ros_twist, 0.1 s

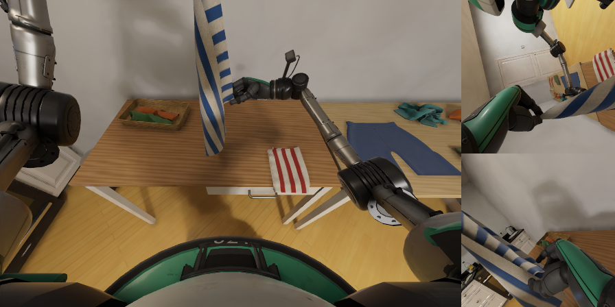R 545 2 1140, -46 85 -26, 88 48 0, 21, tips 15 22 125, 15 72 125, 6 44 74, -10 40 66, -21 39 59. L 510 54 1422, 61 -61 -50, 70 71 0, 0, tips 10 -43 124, 18 -49 125, 6 -45 63, -10 -43 56, -22 -42 51. Base. Head 0 52. Camera 82 0 1438, 60 0 -80, 0 -100 0

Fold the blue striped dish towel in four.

right_twist: {linear: {x: 0.000, y: 0.000, z: 0.000}, angular: {x: 0.00, y: 0.00, z: 0.00}}
right_gripper: {position: 0.021}
right_thumb: {thumb_x: 0.000, thumb_y: 0.000, thumb_z: 0.000}
right_index: {index_x: 0.000, index_y: 0.000, index_z: 0.000}
right_middle: {middle_x: 0.000, middle_y: 0.000, middle_z: 0.000}
right_ring: {ring_x: 0.000, ring_y: 0.000, ring_z: 0.000}
right_little: {little_x: 0.000, little_y: 0.000, little_z: 0.000}
left_twist: {linear: {x: 0.000, y: 0.000, z: 0.000}, angular: {x: 0.00, y: 0.00, z: 0.00}}
left_gripper: {position: 0.000}
left_thumb: {thumb_x: 0.000, thumb_y: 0.000, thumb_z: 0.000}
left_index: {index_x: 0.000, index_y: 0.000, index_z: 0.000}
left_middle: {middle_x: 0.000, middle_y: 0.000, middle_z: 0.000}
left_ring: {ring_x: 0.000, ring_y: 0.000, ring_z: 0.000}
left_little: {little_x: 0.000, little_y: 0.000, little_z: 0.000}
cmd_vel: {linear: {x: 0.000, y: 0.000}, angular: {z: 0.00}}
head: {pan: 0.00, tilt: 0.00}
